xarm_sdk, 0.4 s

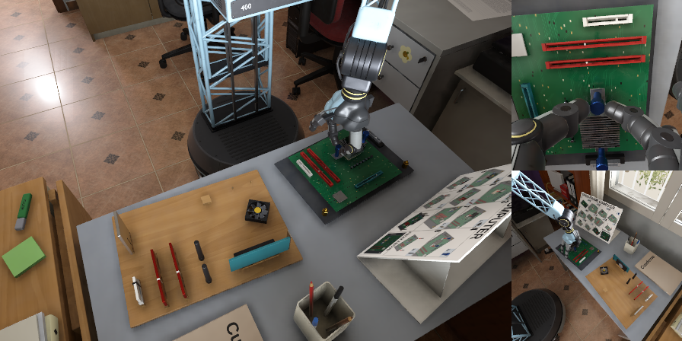R 672 -12 824, 0 0 -100, -100 3 0, 16, tips 0 -20 175, 30 96 176, 0 19 178, -30 94 177. Camera 1146 -508 1552, -55 27 -79, 45 89 -1
arm.set_servo_cartesian([671.9, -12.0, 824.3, -179.8, -0.1, -91.8])
arm.set_gripper_position(91)
arm.move_thumb(0.0, -20.4, 175.3)
arm.move_index(30.3, 96.1, 176.2)
arm.move_middle(0.0, 19.2, 177.9)
arm.move_ring(-30.3, 94.2, 176.6)

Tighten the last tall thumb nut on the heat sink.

arm.set_servo_cartesian([671.7, -12.7, 824.6, -180.0, 0.0, -55.2])
arm.set_gripper_position(123)
arm.move_thumb(0.0, -23.2, 175.3)
arm.move_index(30.3, 104.6, 171.7)
arm.move_middle(0.0, 21.7, 177.8)
arm.move_ring(-30.3, 103.2, 172.1)
